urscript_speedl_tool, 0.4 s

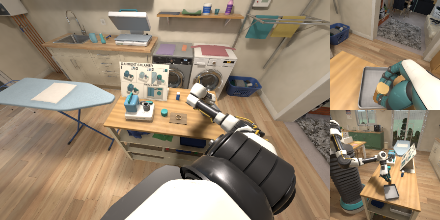R 303 578 585, 4 91 42, 100 0 -9, 20, tips 15 28 124, 23 65 125, 7 63 124, -10 43 56, -22 42 51. Base. Head -38 49. Camera 696, 0 76 65, 100 0 0

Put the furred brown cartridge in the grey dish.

speedl(in_tool([0.002, 0.053, 0.018, -0.02, -0.07, -0.01]), a=5)
rq_move(240)
set_thumb([0.000, 0.000, 0.000])
set_index([0.000, 0.000, 0.000])
set_middle([0.000, 0.000, 0.000])
set_ring([0.000, 0.000, 0.000])
set_little([0.000, 0.000, 0.000])
set_base([0.000, 0.000, 0.000])
set_head([0.00, 0.00])
